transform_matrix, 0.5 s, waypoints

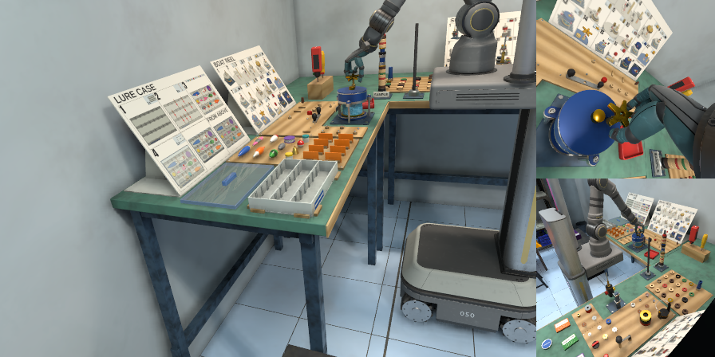R 436 29 943, -1 -1 -100, 90 -43 -1, 21, tips 12 15 105, 12 62 105, 5 37 62. Base. Camera 149 1429 1223, 40 -82 -42, -91 -39 -11
matrix: 0.430 0.903 -0.012 0.436 0.903 -0.430 -0.006 0.029 -0.010 -0.008 -1.000 0.943; gripper: 0.021; thumb: 0.012 0.015 0.105; index: 0.012 0.062 0.105; middle: 0.005 0.037 0.062
base: 0.000 0.000 0.000

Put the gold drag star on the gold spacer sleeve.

matrix: 0.467 0.877 -0.113 0.438 0.868 -0.479 -0.129 0.029 -0.168 -0.038 -0.985 0.959; gripper: 0.022; thumb: 0.012 0.016 0.105; middle: 0.005 0.037 0.063
